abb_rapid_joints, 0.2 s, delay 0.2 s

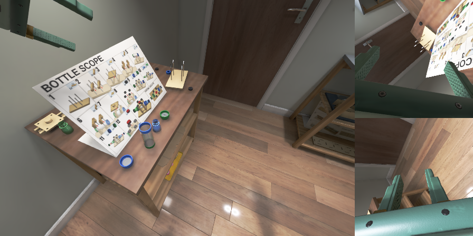R joints -20 51 66 129 90 -92 97, 416 -561 945, 74 -21 -64, -66 -41 -63, 38. L joints 87 56 -26 107 130 -106 81, 555 253 1127, 51 -61 -61, 19 77 -61, 110. Torso joints 189. Base. Head 3 48. Camera 214 5 1219, 67 3 -74, 5 -100 0
T_ROB_R: MoveAbsJ [-19.9,50.7,65.8,128.6,89.7,-92.2,97.4], vmax, fine, tool0;
T_ROB_R: g_MoveTo 38.4;
T_ROB_L: MoveAbsJ [87.5,55.8,-25.6,106.9,129.9,-105.9,81.5], vmax, fine, tool0;
T_ROB_L: g_MoveTo 110.0;
Set_torso [188.9];
Set_base [0.0,0.0,0.0];
Set_head [3.0,47.7];

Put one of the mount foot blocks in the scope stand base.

T_ROB_R: MoveAbsJ [-19.8,50.7,65.7,128.5,89.6,-92.2,97.3], vmax, fine, tool0;
T_ROB_L: MoveAbsJ [87.6,55.7,-25.7,106.9,129.8,-105.9,81.6], vmax, fine, tool0;
Set_base [0.3,19.9,-2.3];
